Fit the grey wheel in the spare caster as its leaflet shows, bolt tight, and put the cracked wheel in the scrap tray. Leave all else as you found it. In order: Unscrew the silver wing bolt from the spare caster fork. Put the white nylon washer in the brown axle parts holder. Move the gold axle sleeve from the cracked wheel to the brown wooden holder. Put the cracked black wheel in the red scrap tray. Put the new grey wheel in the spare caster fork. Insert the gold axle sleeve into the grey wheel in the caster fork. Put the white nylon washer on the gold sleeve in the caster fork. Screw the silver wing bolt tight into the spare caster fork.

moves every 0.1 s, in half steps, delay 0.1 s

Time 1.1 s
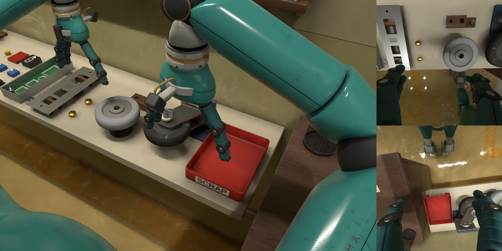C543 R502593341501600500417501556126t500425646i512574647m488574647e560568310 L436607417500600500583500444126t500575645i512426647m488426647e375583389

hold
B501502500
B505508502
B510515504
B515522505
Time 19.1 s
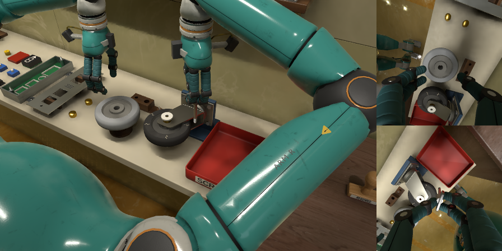C543 R511600375501600501521501402003t500489645i512513646m488504645e562565322 L456613409500600499527502596055t500542646i512470647m488470647e389576427

R584498432498530500500e545510406 L592516467i500501500m500501500
R584498430498530500500t500515493e537508400 L586516468t500492498i500507498m500507498
R582498430500530500500 L576516472498500498500t500496500i500501500m500501500
R582498430500530500500 L565514475t500494499i500504499m500504499
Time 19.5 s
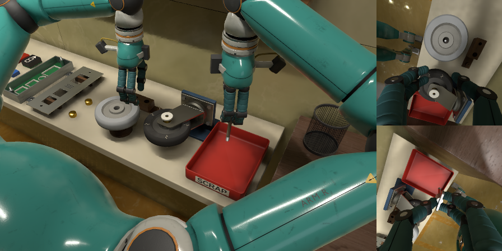C543 R528600360500600500498500400003t500489645i512513647m488504645e570567300 L475616402498600497526504596040t500531645i512474646m488474646e409577427

R582498432498530500500 L557512477t500499500i500497500m500497500
R579498436498530500500 L553514477i500498500m500498500
R569498443500526500500 L543512480t500501500
R556498453500520500500 L531508486
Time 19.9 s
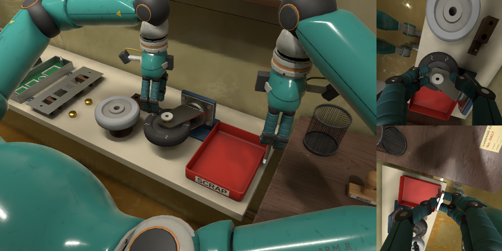C543 R545600345500600500476500403003t500489645i512513647m488504645e572571280 L487619397499600496526504596039t500529645i512473646m488473646e420578424

R538500468498514500500 L516504493
R523500483498508498500 L504502498500500500500
R510500493500504498500
hold
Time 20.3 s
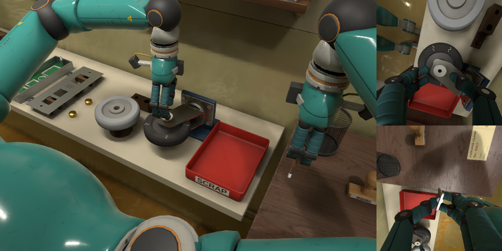C543 R552600339500600500467500405002t500489645i512513647m488504645e571572273 L490620395499600496526504596039t500529645i512473646m488473646e422578424

L500498500
hold
hold
hold
L502512502t500499500i500501500m500501500
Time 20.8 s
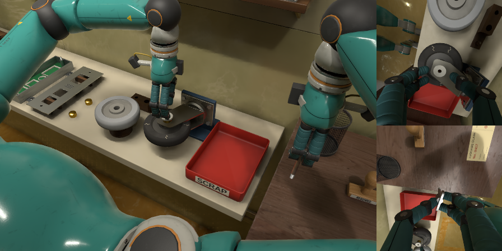C543 R552600339500600500467500406002t500489645i512513647m488504645e571572273 L490620395499600496526504596039t500529645i512473646m488473646e422578424

L504522504t500495499i500504499m500504499
L502524504t500499500i500501500m500501500
L502518502t500495499i500504499m500504499
L500514500t500497501i500503501m500503501
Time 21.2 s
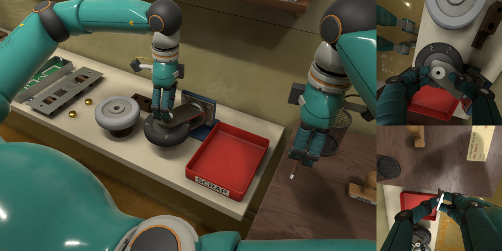C543 R552600339500600500467500406002t500489645i512513647m488504645e571572273 L490624396499600496526504596035t500526645i512475646m488475646e422580424

L500512500
L500508500t500497501i500503501m500503501
Ri500487495 Lt500495500i500505500m500505500
Lt500495500i500505500m500505500
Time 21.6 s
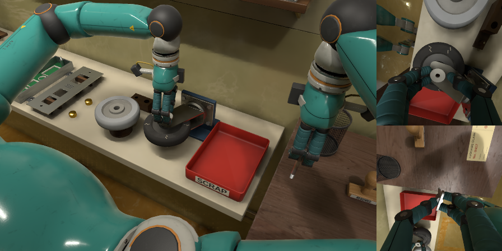C543 R552600339500600500467500406002t500489645i512513647m488504645e571572273 L491626396499600496526504596027t500523646i512478647m488478647e422581424

Lt500495500i500505500m500505500
Lt500499500i500501500m500501500
Lt500495498i500504499m500503499
Lt500491496i500507497m500506497
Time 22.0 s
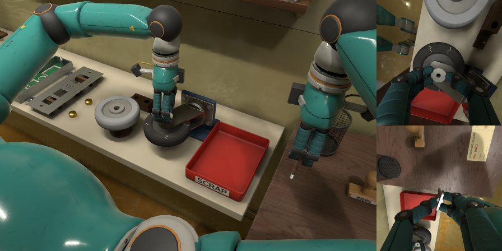C543 R552600339500600500467500406002t500489645i512513647m488504645e571572273 L491626396499600496526504596022t500520646i512481647m488481647e422581424

L500492502t500489496i500508497m500508497
L498486506t500490496i500508497
L489486519t500490496i500509497m500507498
L478492535i500510497m500505499
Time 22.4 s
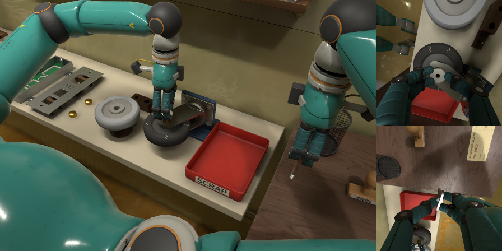C543 R553600339500600500467500406002t500489645i512513647m488504645e571572273 L490624398499600496526504596018t500518645i512481647m488485645e421580425

L467498554t500491497
L460504568
L462514574
L472524573
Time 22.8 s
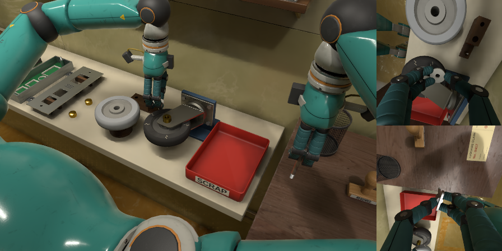C543 R552600339500600500467500406002t500489645i512513647m488504645e571572273 L482625411499600496526504596018t500518645i512481647m488485646e411582428

L487538567
L497548560
L503552552
L506550548
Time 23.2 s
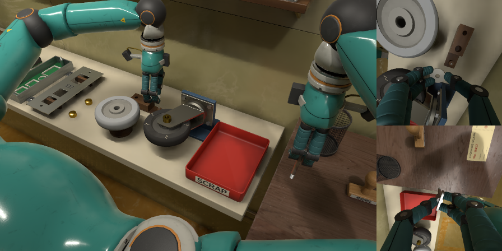C543 R552600339500600500467500406002t500489645i512513647m488504645e571572273 L481634425499600496526505596017t500517645i512481647m488485646e408587429

L506540536
L505528524
L503514512
hold
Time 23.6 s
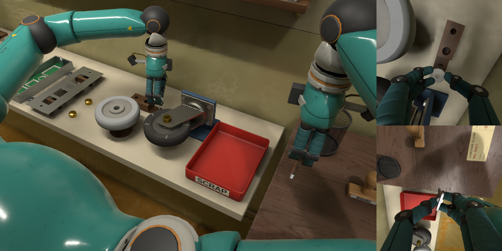C543 R552600339501600500467500406002t500489645i512513647m488504645e571572273 L482640431499600496526504596017t500517645i512481647m488485646e409591429

L500500500
hold
Li500511496m500503499
hold
hold
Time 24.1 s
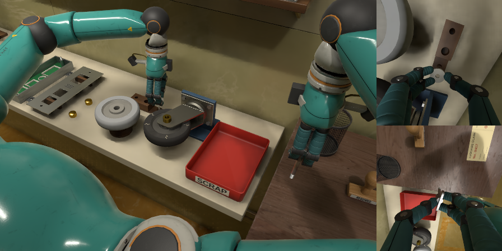C543 R552600339500600500467500406002t500489645i512513647m488504645e571572273 L482641431499600496526504596017t500518645i512481646m488485646e409591429

L500502500
L500506500
L500510500
L500512500
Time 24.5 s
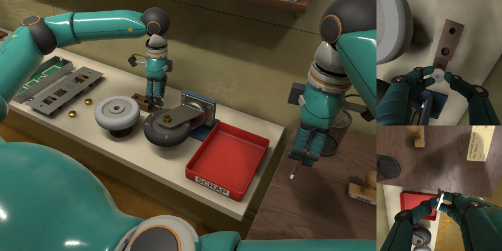C543 R552600339500600500467500406002t500489645i512513647m488504645e571572273 L482642431499600496526504596017t500518645i512481646m488485646e409591429

L500512500
L500512500
L500512502
L500512502
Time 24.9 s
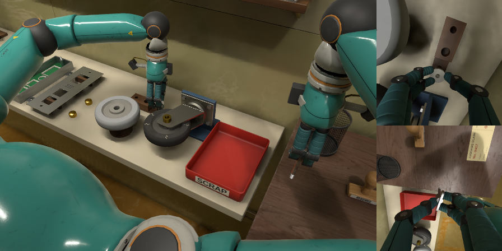C543 R552600339500600500467500406002t500489645i512513647m488504645e571572273 L482644431499600496526504596017t500518645i512482646m488485646e408593429

L500512500
L500510500
L500506500
L500506500
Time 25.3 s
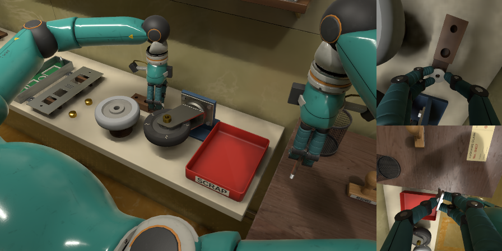C543 R552600339500600500467500406002t500489645i512513647m488504645e571572273 L482646431499600496526504596017t500518645i512482646m488485646e408594429

L500506500
L500506500
L500506500
L500506500
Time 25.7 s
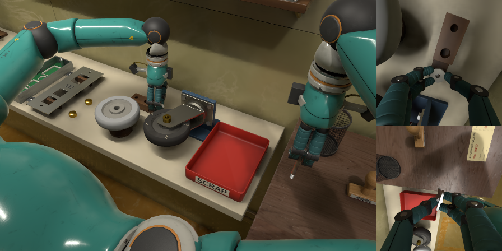C543 R552600339500600500467500406002t500489645i512513647m488504645e571572273 L482648431499600496526504596018t500518645i512482646m488484646e408594429

L500504500
hold
L498502500t500492497i500509497
Lt500497499i500504499m500502499
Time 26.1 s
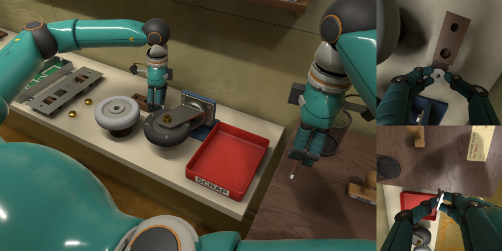C543 R552600339500600500467500406002t500489645i512513647m488504645e571572273 L482648431499600496526504596019t500518645i512482646m488483646e408595430

L500502500t500501500i500499500m500500499
Lt500502500i500498500m500499500
Lt500502500i500497500m500497500
Lt500503500i500496500m500496500
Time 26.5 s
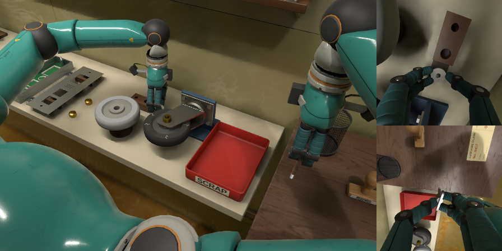C543 R552600339500600500467500406002t500489645i512513647m488504645e571572273 L482649431499600496526504596023t500521645i512479646m488481646e408595430

Lt500509500i500491500m500490500
Lt500508500
Li500495500
Li500499500
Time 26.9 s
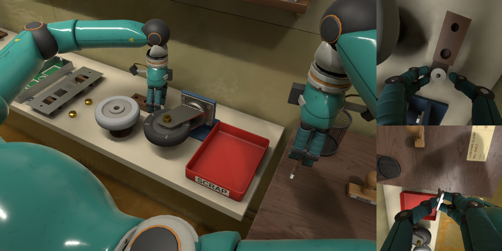C543 R552600339500600500467500406002t500489645i512513647m488504645e571572273 L482649431499600496526504596040t500529645i512471647m488472646e408595430

hold
hold
L500484500
L500466498t500496500i500504500m500504500e502474498
L498456494t500498500i500502500m500501500e500472498
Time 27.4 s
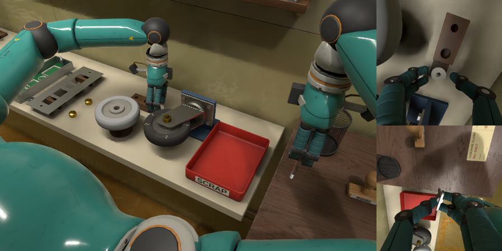C543 R552600339500600500467500406002t500489645i512513647m488504645e571572273 L482645431499600496526504596040t500529645i512472646m488472646e408592429

L497452484t500494499i500505499m500504499e500474498
L496440468498500500500t500499500i500501500m500501500
L495428450t500496499i500504499m500503499
L499426436t500501501i500500501m500501501
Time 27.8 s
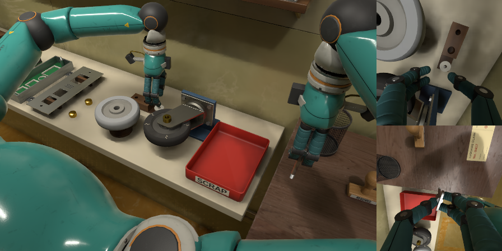C543 R552600339500600500467500406002t500489645i512513647m488504645e571572273 L481632424499600496526505596033t500525645i512476646m488475646e408586429

L508434428t500498500i500502500m500501500
L520456425t500501501i500499501m500500501
Ri500487494m500490495 L530474421
L534488424i500499500
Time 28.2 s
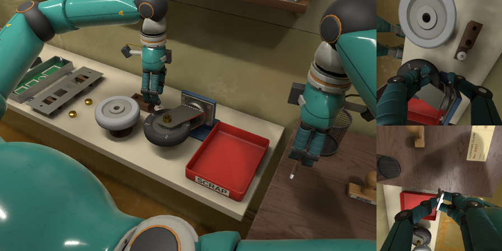C543 R552600339500600500467500406002t500489645i512513646m488504645e571572273 L484622408499600496526504596032t500525646i512476647m488475647e414580427

L534492432t500501500
L525496449
L518498465
L509498482
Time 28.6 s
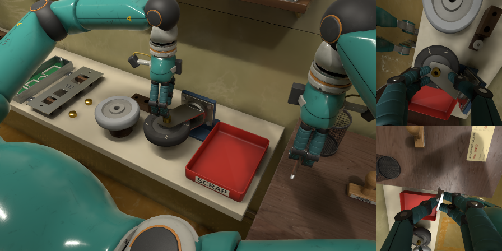C543 R552600339501600500467500406002t500489645i512512646m488504645e571572273 L490621396499600496526505596033t500526646i512476647m488475647e422579424

hold
hold
hold
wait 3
L500512502t500498500i500501500m500502500
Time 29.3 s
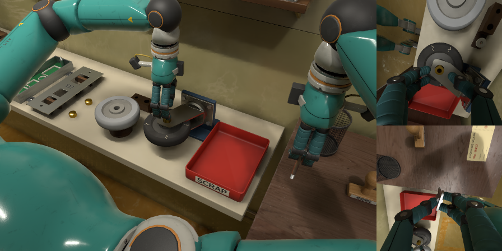C543 R552600339500600500467500406002t500489645i512512646m488504645e571572273 L490621395499600495526505596033t500526646i512476647m488475647e422579424

L500522504t500493498i500505499m500505499
L500524504t500497499i500502499m500502499
L500518502t500494498i500505499m500505499
L500516500t500497501i500503501m500504501
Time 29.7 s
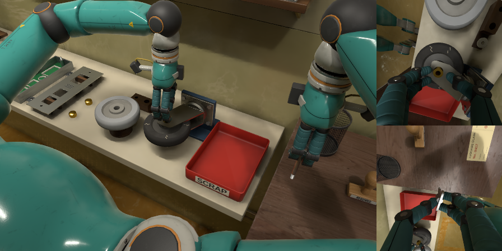C543 R552600339500600500467500406002t500489645i512512646m488504645e571572273 L490625396499600495526505596026t500521644i512478646m488478646e422581424

L500514500502498500500m500503501
Lt500498502i500503501m500504501
L500502500500500500500t500496501i500505500m500505500
Lt500495500i500505500m500506500
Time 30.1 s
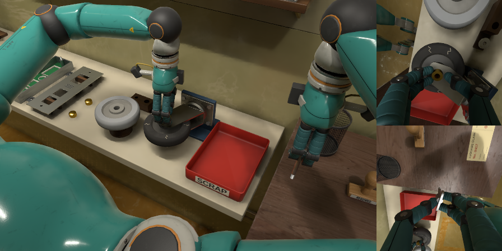C543 R552600339501600500467500406002t500489645i512512646m488504645e571572273 L490627396499600496525504597019t500518646i512482647m488482647e422582425

Lt500494500i500505500m500500499
Lt500498499i500502499m500503499
Lt500493497i500506497m500507497
L500502500t500488495i500510496m500512496
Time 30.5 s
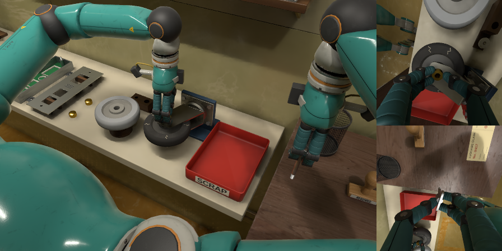C543 R552600339500600500467500406002t500489645i512512646m488504645e571572273 L490627396499600496526504597014t500515646i512484647m488484647e422582425

L502492500t500485493i500512495m500514495
L502482500i500511496
L500466500i500511496m500512496
L500456500t500489495i500510496m500510496
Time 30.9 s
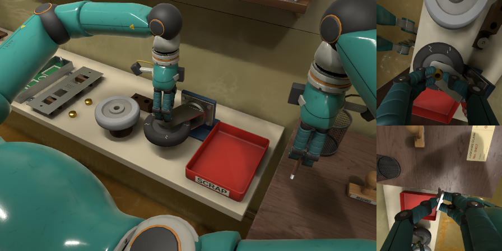C543 R552600339500600500467500406002t500489645i512512646m488504645e571572273 L490623396499600496526504597011t500514645i512485646m488485646e422580424

L498450504t500491496i500508497m500508497
L491454514t500489496i500509497m500509497e484458493
L476472539t500487495i500510497m500510497e462462500
L461494564t500486494i500511496m500511496e445490511
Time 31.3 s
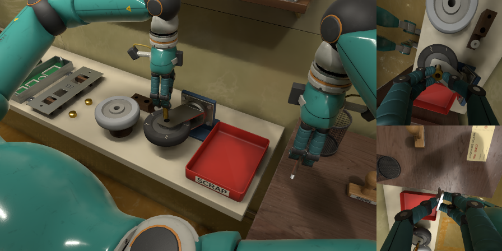C543 R553600339500600500467500406002t500489645i512512646m488504645e571572273 L488614400499600496526504597012t500514645i512485646m488485647e419573423

L452512576e441512517
L452522578m500512495e443516515
L458538572
L465552564
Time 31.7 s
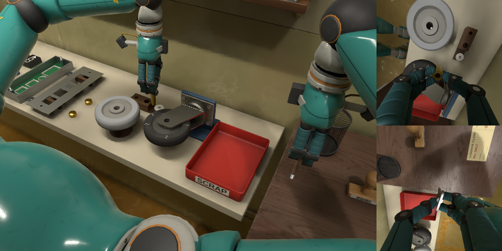C543 R552600339500600500467500406002t500489645i512512646m488504645e571572273 L479619416499600495526505597011t500514645i512485646m488486646e407576427

L471556557
L475554551
L482542539
L489528525
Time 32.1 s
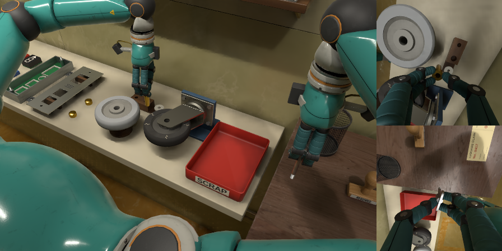C543 R552600339500600500467500406002t500489645i512512646m488504645e571572273 L473630427499600495526505597011t500514645i512485646m488486646e400582429

L493514512
L498504504
hold
hold
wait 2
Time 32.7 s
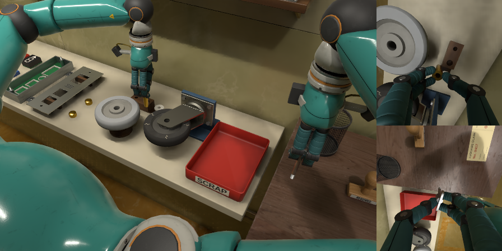C543 R552600339500600500467500406002t500489645i512512646m488504645e571572273 L473632429499600496526504597011t500514645i512485646m488486646e399583429

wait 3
L500500504
L499500510
L497500512
L497500512
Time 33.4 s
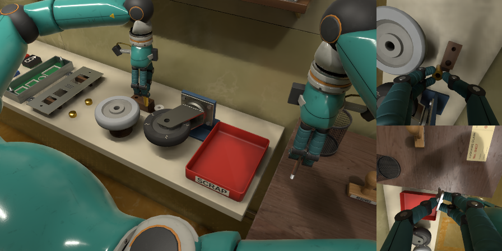C543 R552600339500600500467500406002t500489645i512512646m488504645e571572273 L473632430499600496526504597011t500514645i512485646m488486646e399583429

L499500512
L499500512
L499500512
L497500512
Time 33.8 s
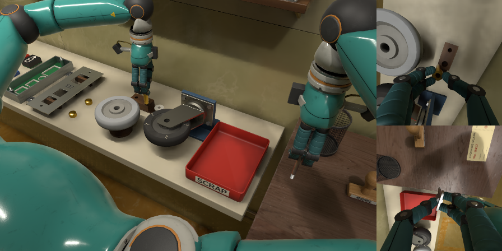C543 R552600339500600500467500406002t500489645i512512646m488504645e571572273 L472632433499600496526504597011t500514645i512485646m488486646e399584429

L497500510
L499500510
L499500512502500500500
L499504510
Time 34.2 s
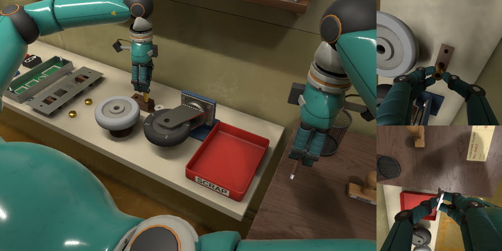C543 R552600339500600500467500406002t500489645i512512646m488504645e571572273 L472632435499600496526504597011t500514645i512485646m488486646e399584429

L500506508i500512495m500511496
L500510504
L500510502
L500512500
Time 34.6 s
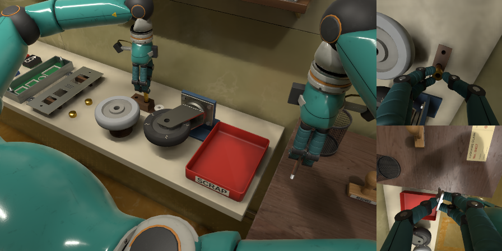C543 R552600339500600500467500406002t500489645i512512646m488504645e571572273 L472634437499600497526504597011t500514645i512485646m488486646e399585429

L500512500
L500510500
L500510500
L500512498
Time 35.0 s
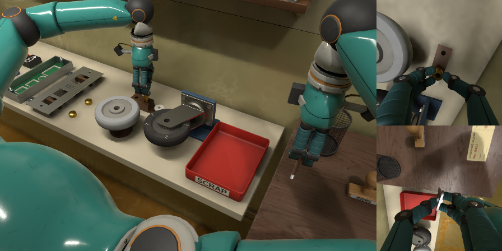C543 R552600339500600500467500406002t500489645i512512646m488504645e571572273 L472637437499600497526504597011t500514645i512485646m488486646e399586429

L500512498
L500510500
L500510500t500490496i500509497m500508497
L500508500t500497499i500503499m500503499
